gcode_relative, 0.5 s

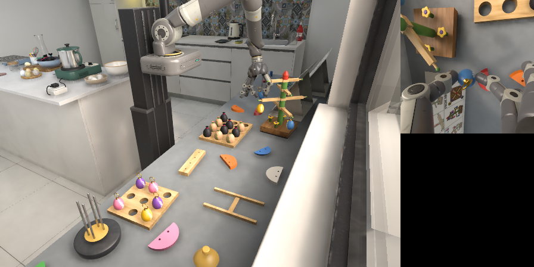R 442 323 950, 25 -20 -95, -96 8 -27, 31, tips 0 -29 176, 30 105 171, 0 26 178, -30 106 171. Base. Camera 840 -1044 1451, -45 76 -48, 87 49 -3

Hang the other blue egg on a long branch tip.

G91 G1 X44.7 Y11.9 Z-26.5 A-2.9 B-0.7 C5.9 S16.6
